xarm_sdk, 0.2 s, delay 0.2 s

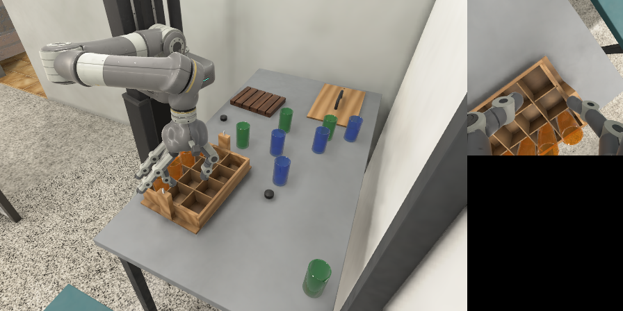R 504 -321 165, 7 -12 -99, -49 -87 7, 65, tips 0 -45 175, 30 124 157, 0 43 178, -30 125 157. Base. Camera 968 -676 741, -49 57 -66, 76 65 0
arm.set_servo_cartesian([504.1, -321.5, 164.6, 175.8, -7.0, -29.2])
arm.set_gripper_position(364)
arm.move_thumb(0.0, -45.4, 175.3)
arm.move_index(30.3, 124.4, 157.2)
arm.move_middle(0.0, 43.2, 177.8)
arm.move_ring(-30.3, 124.6, 156.9)
base.move(0.0, 0.0, 0.0)

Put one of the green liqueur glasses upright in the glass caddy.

arm.set_servo_cartesian([602.9, -314.2, 168.0, 176.1, -12.6, -24.1])
arm.set_gripper_position(367)
arm.move_thumb(0.0, -45.8, 175.3)
arm.move_index(30.3, 124.6, 157.6)
arm.move_middle(0.0, 43.5, 177.9)
arm.move_ring(-30.3, 124.8, 156.6)
base.move(-0.1, 0.0, 0.0)
